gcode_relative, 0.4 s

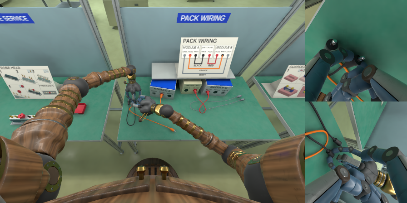R 570 125 164, 51 73 -46, 73 -7 68, 0, tips 0 35 114, 24 0 179, 0 -8 139, -24 0 179. L 692 163 20, -37 -2 -93, 93 5 -37, 0, tips 0 -35 115, 18 -1 180, 0 8 139, -16 0 180. Base. Head 0 56. Camera 108 0 877, 55 0 -83, 0 -100 0

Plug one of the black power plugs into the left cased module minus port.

T1 G91 G1 X0.3 Y-0.4 Z-0.1
T2 G91 G1 X-1.5 Y1.7 Z28.6 A-4.0 B-1.5 C1.0 S0.0
